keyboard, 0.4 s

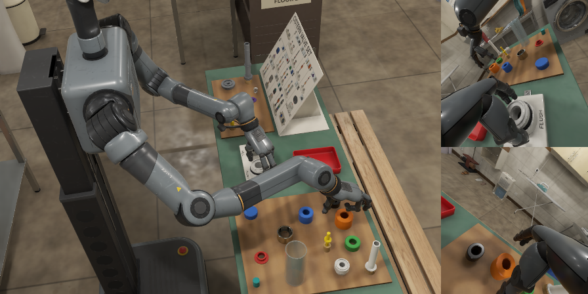R 284 1232 947, 0 100 0, 99 0 13, 96, tips 17 -13 122, 29 106 124, 6 107 124, -13 40 67. L 34 1263 1172, -1 100 0, -64 0 77, 67, tips 17 -5 123, 27 -88 125, 6 -88 125, -13 -41 66. Base. Camera 1310, -5 70 71, 100 8 0

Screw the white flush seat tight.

L> a1 s1 q46 x1
